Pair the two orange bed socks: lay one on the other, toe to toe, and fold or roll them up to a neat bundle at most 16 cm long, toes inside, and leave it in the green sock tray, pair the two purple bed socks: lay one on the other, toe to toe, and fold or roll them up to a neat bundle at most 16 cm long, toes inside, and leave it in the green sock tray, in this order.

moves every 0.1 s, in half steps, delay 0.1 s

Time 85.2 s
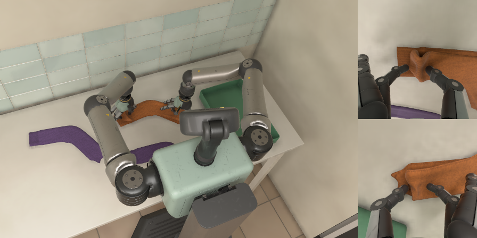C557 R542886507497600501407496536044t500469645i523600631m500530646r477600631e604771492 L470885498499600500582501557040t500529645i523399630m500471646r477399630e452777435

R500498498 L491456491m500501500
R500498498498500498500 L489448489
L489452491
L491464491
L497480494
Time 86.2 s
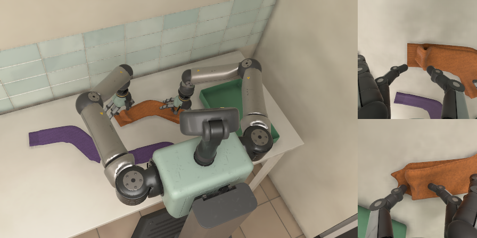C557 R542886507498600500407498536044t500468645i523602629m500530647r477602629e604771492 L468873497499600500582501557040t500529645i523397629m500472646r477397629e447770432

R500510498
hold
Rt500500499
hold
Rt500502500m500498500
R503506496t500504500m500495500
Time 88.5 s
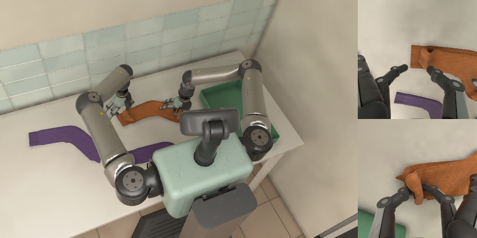C557 R542887507497600501407496536013t500484644i523602629m500515646r477602629e604772492 L467873497499600500582501557040t500529645i523397629m500472646r477397629e447770432

Rt500504501m500496501
Rt500504501
Rt500504500m500496500
Rt500505500m500499500
Rt500506500
hold
Rt500510495i500499501m500484493r500499501
Rt500520489i500497503m500468483r500497503
Rt500527482i500495504m500458472r500495504
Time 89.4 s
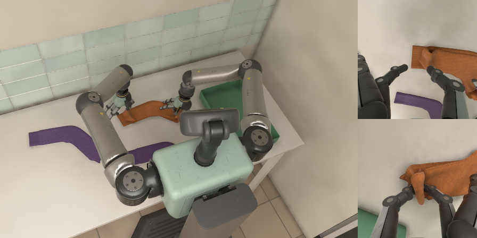C557 R542887507497600501407496536002t500492645i523602629m500512646r477602629e604772492 L468872496499600500582501557040t500529645i523397629m500472646r477397629e447770432

R500504498i500494505r500494505 L497498496
R496492499i500494505r500494505 L487496490
R488474502i500494505r500494505 L472494480
R475454507500496500500i500493505r500493505 L456490468
R462442509500494500500i500493504r500493504 L441486458
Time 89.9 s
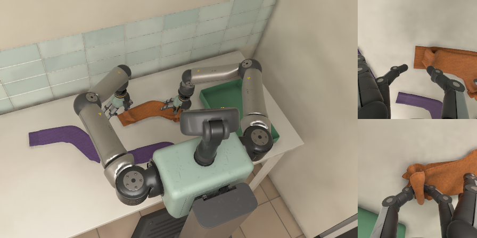C557 R541885508497600501407497536001t500492645i523594636m500511646r477594636e604771492 L465872495499600500582501557040t500529645i523397629m500472646r477397629e444769430

R448444513500488500500i500493504r500493504e452470498 L432484453
R435450518500484500500i500493504r500493504e434470495 L428484450
R427458519500480500500i500493504r500493504e424478492 L426484450
R427464519500478498500i500493504r500493504e421488490 L426486448
R427478515502476500500i500494503r500494503 L426484448
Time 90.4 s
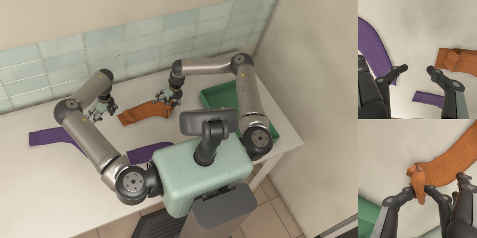C557 R526872512497600500403497525001t500492645i523584642m500511646r477584642e591763491 L447868483499600500582501557040t500529645i523397629m500472646r477397629e429765417

R429494507502476500500 L428484450
R430518499500474500500 L430486450
R430536495500474500500 L430484450500500500500
R441548492502478500500 L435486455
R451550492502484502500 L445486460
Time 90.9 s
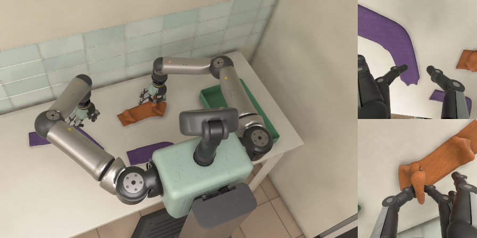C557 R506873514497600500400497502001t500492645i523578645m500511646r477578645e570767487 L427865470500600500582500557040t500529645i523397629m500472646r477397629e418762402

R467542494502490502500 L461488471e489490476
R482532498 L477492479
R494516499 L489494491
R500506498
hold
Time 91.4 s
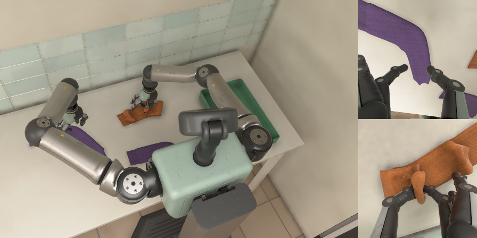C557 R497883513497600500400497493001t500492645i523578645m500511646r477578645e560775482 L416863463500600500582500557040t500529645i523397629m500472646r477397629e414760395

hold
hold
hold
R506498499 L504498501
R508498499
hold
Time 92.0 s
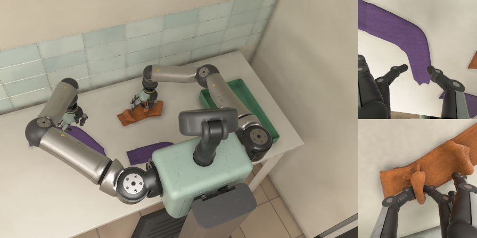C557 R497883513497600500400497493001t500492645i523578645m500511646r477578645e560775482 L416863463500600500582500557040t500529645i523397629m500472646r477397629e414760395

L504496499
hold
hold
R500496498t500523486i500502499m500464477r500502499
R498494498t500506494i500511494m500483490r500511494
R498494498t500486499i500518489m500508499r500518489
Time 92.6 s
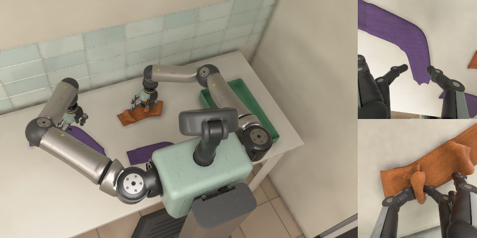C557 R498883513497600500400497494001t500492645i523578645m500511646r477578645e560775482 L416863463500600500582500557040t500529645i523397629m500472646r477397629e415760395

R498494498t500479500i500520486m500518501r500520486
R496494497t500478501i500515489m500521502r500515489
R496490497t500486501m500513502
R496478497500500498500t500494500i500503498m500504500
R494462497501498496500t500499500i500501499
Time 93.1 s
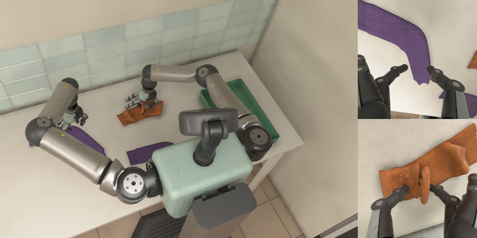C557 R496881513497600500400497494040t500470645i523602629m500528647r477602629e559774482 L416863463500600500582500557040t500529645i523397629m500472646r477397629e415760395

R479446489501488496500
R462442479502478498500e459464472
R452460469506472501500
R450482467508466503500
R450496469507466505500e470512482
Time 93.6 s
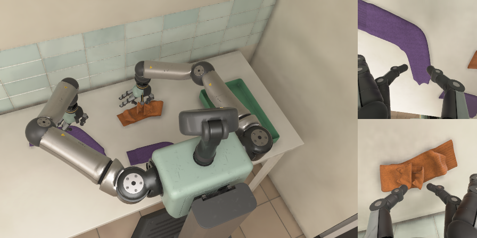C557 R488870509499600502402499479040t500470645i523602629m500528646r477603629e552766478 L416863463500600500582500557040t500529645i523397629m500472646r477397629e415760395

R451500471507466507500e474520480
R452508469507466505500e468522480
R456516470507468505500e471528478
R469526478505478505500
R485532488502488502500
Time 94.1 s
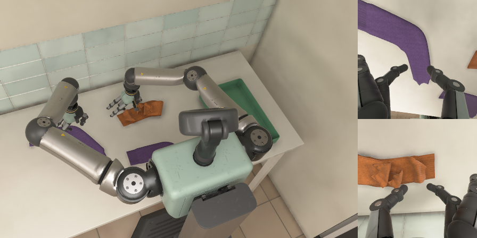C557 R474872501493599507414497450040t500470645i523603629m500528646r477603629e545770473 L416863464500600500582500557040t500529645i523397629m500472646r477397629e415760395

R497518496
hold
hold
hold
R505510495502500498500
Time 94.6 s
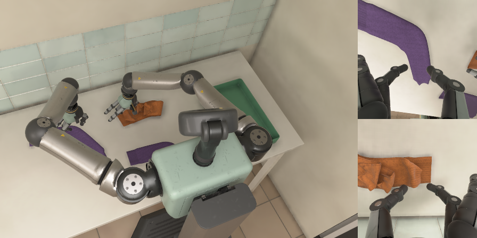C557 R472877500491599508417497445040t500470645i523603629m500528646r477603629e544773471 L416863463500600500582500557040t500529645i523397629m500472646r477397629e415760395

R509526493501498496500e485536488
R511540489499498494500e478548481
R514544488499498492500e477546473
R509538489e481540477
R507528493e490532485
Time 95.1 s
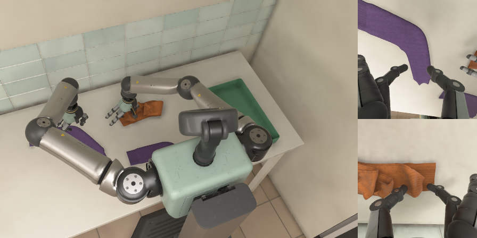C557 R473884498496600507417500444040t500470645i523603629m500528646r477603629e541781468 L416863463500600500582500557040t500529645i523397629m500472646r477397629e415760395

R506512497
hold
R504506497500500500500m500500501
Rt500499501
Rt500500501m500499501
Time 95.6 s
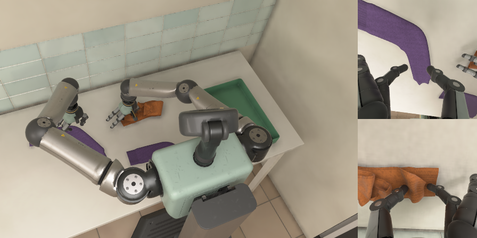C557 R473887498497600508417502444039t500471644i523603629m500528646r477603629e540784467 L417863463500600500582500557040t500529645i523397629m500472646r477397629e415760395

Rt500504501m500496501
Rm500495500
Rt500505500m500495500
Rt500505500m500495500
Rt500505500m500495500
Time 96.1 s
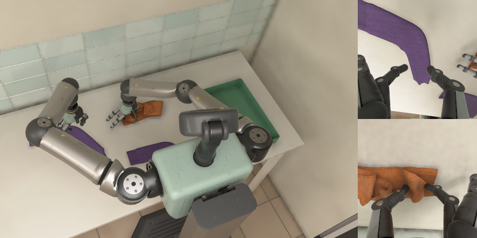C557 R474887498497600509417502444032t500473645i523603629m500523647r477603629e540784467 L417863463500600500582500557040t500529645i523397629m500472646r477397629e415760395

Rt500505500m500495500
Rt500505500m500495500
Rt500505500m500495500
Rm500495500
Rt500504500m500495500
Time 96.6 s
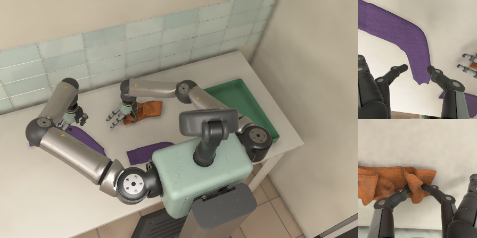C557 R474887498497600509417503444020t500478645i523603629m500516646r477603629e539784467 L417863463500600500582500557040t500529645i523397629m500472646r477397629e415760395

Rt500504500m500495500
Rt500504500m500495500
Rt500499500m500495500
Rm500495500
R503506496m500495500
Rm500495500
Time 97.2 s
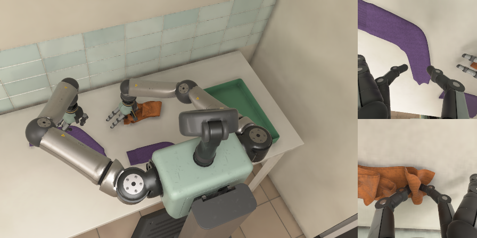C557 R473887498497600508417502444011t500480644i523603629m500509647r477603629e539784467 L416863463500600500582500557040t500529645i523397629m500472646r477397629e415760395

Rt500498501m500495500
Rm500494500
Rm500494500
Rt500505499i500499501m500490496r500499501
Rt500517494i500496503m500476485r500495504
Rt500527488i500494505m500464472r500494505
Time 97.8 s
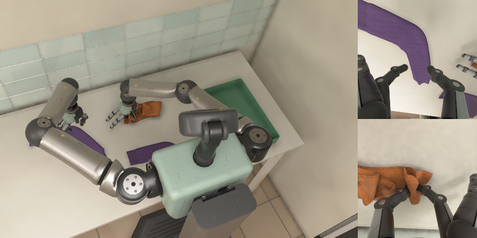C557 R473887497497600508417502444005t500479644i523602629m500502647r477602629e539784467 L416863463500600500582500557040t500529645i523397629m500472646r477397629e415760395

Rt500528486i500494505m500462469r500494505
R504502497i500494505m500463470r500494505
R508490499498500502500t500527487i500494505r500494505
R514474504496500501500i500493504r500493505
R524452513494502499500i500493504r500493504
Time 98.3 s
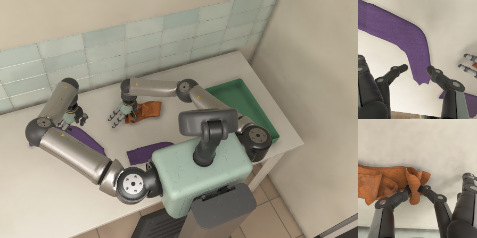C557 R474886498497600507417501444002t500482643i523593637m500502646r477593637e540783468 L416863463500600500582500557040t500529645i523397629m500472646r477397629e415760395

R536440521494506499500i500493504r500494504
R549438529494514499500i500493504r500494504
R560444534494518497500i500494503r500494503
R566450539494522497500i500494503r500498501
R567456539494524497500i500495503r500499500
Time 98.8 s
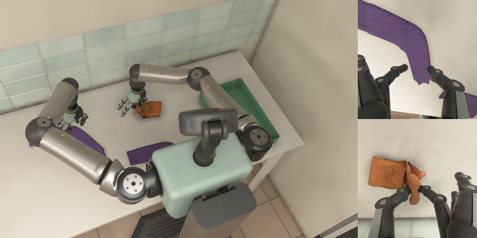C557 R485871505498600503412500453002t500482644i523582642m500502646r477583643e550773477 L417862463500600500582500557040t500529645i523397629m500472646r477397629e415760395

R570468537497528496500r500498501
R569486531497530496500
R560508522498532498500i500498501r500497501
R553530513498532498500
R550546507498528498500r500498501e525528511
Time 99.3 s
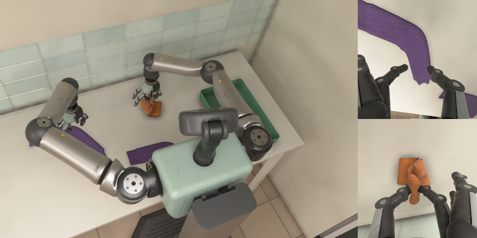C557 R502868514501600500402501478002t500482643i523578645m500501646r477580644e564770484 L416863463500600500582500557040t500529645i523397629m500472646r477397629e415760395

R544552504500522500500r500498501e525528511
R534546502502512500500
R526534501
R514518498500502500500
hold
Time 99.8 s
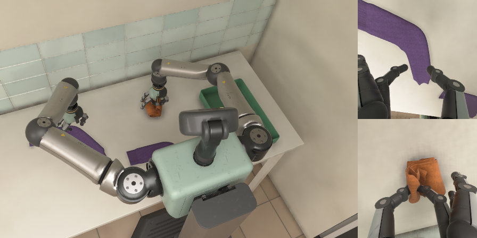C557 R511880515502600500400502492002t500482644i523578645m500501646r477578645e571777487 L416863463500600500582500557040t500529645i523397629m500472646r477397629e414760395

hold
hold
R504498501
hold
hold
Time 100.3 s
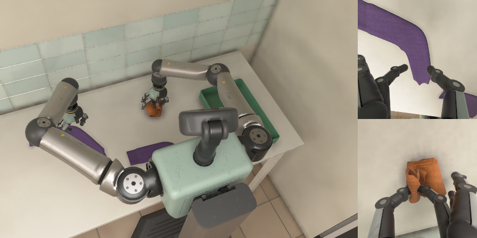C557 R510880516502600500400502492002t500482644i523578645m500502646r477578645e571777487 L416863463500600500582500557040t500529645i523397629m500472646r477397629e415760395

hold
R508496497m500463471
R514496498t500516495i500504498m500474483r500504498
R518496500t500484507i500514492m500516505r500514492
R518496500t500449504i500518489m500561504r500520488
R516496500t500444499i500517489m500569500r500517489
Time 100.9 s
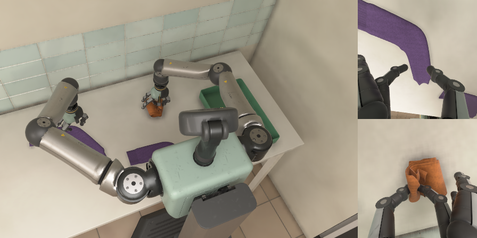C557 R513879516502600500400502492015t500476648i523586641m500508648r477586641e574777488 L416863463500600500582500557040t500529645i523397629m500472646r477397629e415760395

R516492500t500456494i500512492m500561492r500512491
R512478498t500479494i500508494m500534490
R506462499500500502500t500491497m500510497
R494444499i500502498m500499501
R484436500500498502500m500495502r500501499
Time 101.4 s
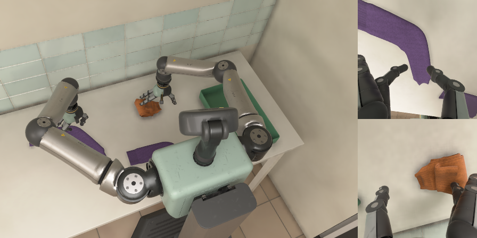C557 R515874516501600500400501492126t500425645i523602629m500578645r477602630e578774489 L416863463500600500582500557040t500529645i523397629m500472646r477397629e415760395

R470452496500498502500
R468474498i500502498
R478488499i500503497
hold
hold
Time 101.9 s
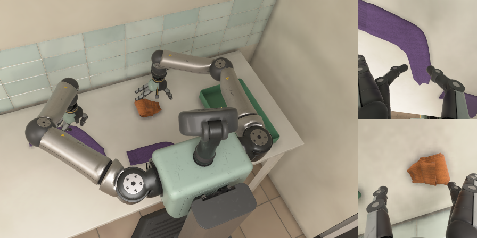C557 R508865516500600500400500491126t500424645i523600631m500574647r477601630e573769488 L416863463500600500582500557040t500529645i523397629m500472646r477397629e415760395

hold
hold
R487510494
R469524492
R457544488
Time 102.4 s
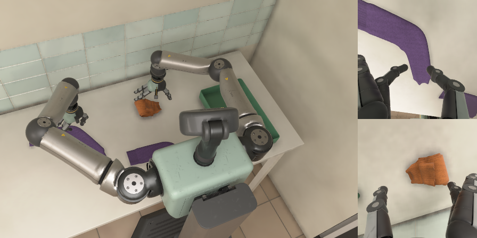C557 R506867515500600500400500491126t500424645i523600631m500574647r477601630e572770487 L417862463500600500582500557040t500529645i523397629m500472646r477397629e415760395

R453558488
R471568492
R491572495
R502560498
R504542499
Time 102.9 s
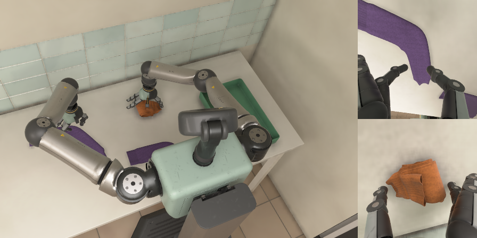C557 R498885514500600499400500492126t500424645i523600631m500574647r477601630e558783481 L416863463500600500582500557040t500529645i523397629m500472646r477397629e415760395

R502518498
R504506499502500500500
Rt500501500
hold
R504498499
Rt500504500i500502498m500497500
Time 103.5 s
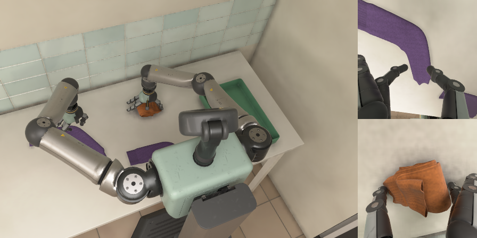C557 R498888514500600500400500492126t500424645i523600631m500574647r477601630e557785480 L416863463500600500582500557040t500529645i523397629m500472646r477397629e415760395

Rt500506500m500495500
Rt500506500m500495500
Rt500505500m500496500
Rt500504500m500496500
Rt500504500m500496500
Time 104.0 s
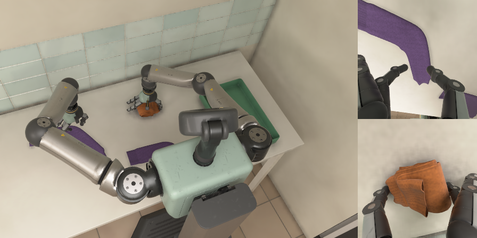C557 R498888514500600500400500492117t500432645i523600632m500566647r477601630e557785480 L416863463500600500582500557040t500529645i523397629m500472646r477397629e415760395

Rt500503500m500496500
Rt500503500m500496500
Rt500503500m500496500
Rt500503500m500496500
Rt500503500m500496500
Rt500503500m500496500
Rt500503500m500496500
Rt500503500m500496500
Rt500504500m500495500
Rm500495500
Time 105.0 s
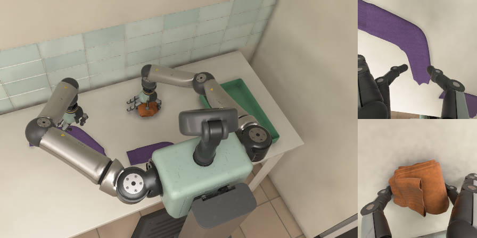C557 R498888514500600500400500492097t500441645i523600632m500555647r477601630e558785480 L416863463500600500582500557040t500529645i523397629m500472646r477397629e415760395

Rt500503500m500495500
Rt500503500m500495500
Rt500504500m500495500
Rt500504500m500495500
Rt500504500m500495500
Rt500504500m500495500
Rt500504500m500495500
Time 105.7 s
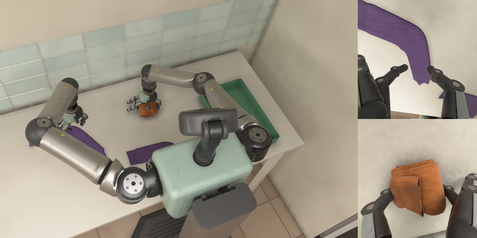C557 R498888514500600500400500492084t500446645i523600632m500548646r477601630e558785480 L416863463500600500582500557040t500529645i523397629m500472646r477397629e415760395

Rt500504500m500494500
Rt500504500
Rt500504500m500495500
Rt500504500m500495500
Rt500504500m500495500
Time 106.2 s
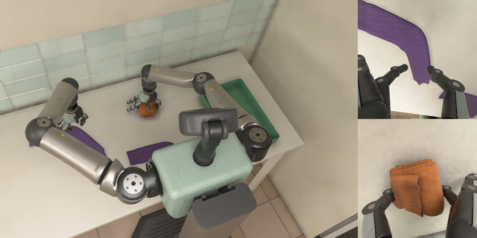C557 R498888514500600500400500492073t500452645i523600632m500542646r477601630e558785480 L416863463500600500582500557040t500529645i523397629m500472646r477397629e415760395

Rt500504500m500495500
Rt500504500m500495500
Rm500495500
Rt500505500m500495500
Rt500505500m500495500
Rt500505500m500495500
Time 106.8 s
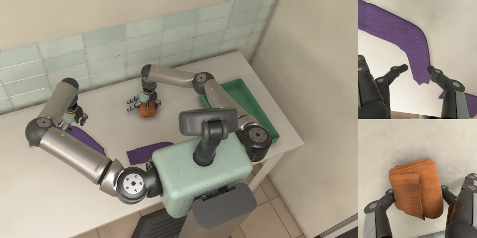C557 R498888514500600500400500492062t500457645i523600632m500536646r477601630e558785480 L416863463500600500582500557040t500529645i523397629m500472646r477397629e415760395

Rt500505500m500495500
Rt500505500m500495500
Rt500505500m500495500
Rt500505500m500495500
Rt500505500m500495500
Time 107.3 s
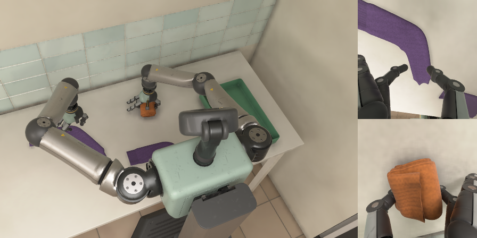C557 R498887514500600500400500492051t500462645i523600632m500531646r477601630e558785480 L416863463500600500582500557040t500529645i523397629m500472646r477397629e415760395

Rt500505500m500495500
Rt500505500m500495500
Rt500505500m500495500
Rt500505500m500495500
Rt500506500m500495500
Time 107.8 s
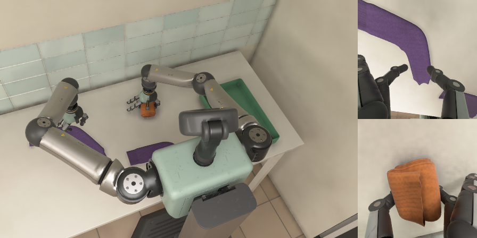C557 R498887514500600500400500492040t500467645i523600632m500525647r477601630e557785480 L416863463500600500582500557040t500529645i523397629m500472646r477397629e415760395

Rm500495500
Rt500506500m500495500
Rt500506500m500495500
Rt500506500m500495500
Rt500506500m500494500
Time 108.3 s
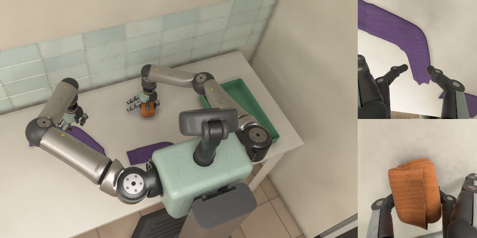C557 R498887514500600500400500492029t500472645i523600632m500519647r477601630e557785480 L416863463500600500582500557040t500529645i523397629m500472646r477397629e415760395

Rt500506500m500494500
Rt500507499m500494499
Rt500507499m500493499
Rt500507499m500493499
Rm500493499
